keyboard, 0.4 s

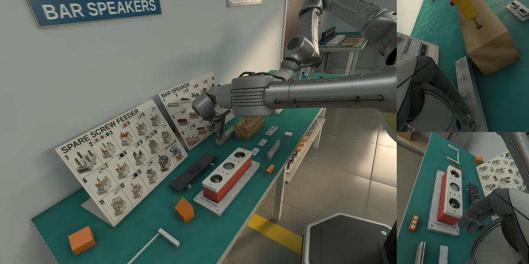R 276 356 770, 0 100 0, -87 0 -49, 70, tips 11 7 134, 26 94 135, 7 94 135, -11 44 72. L 47 526 880, 0 100 0, -46 0 -89, 0, tips 17 -39 134, 18 -60 136, 7 -47 75, -11 -44 66. Base. Camera 565, -5 49 87, 99 11 0

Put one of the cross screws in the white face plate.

L> a1 r12
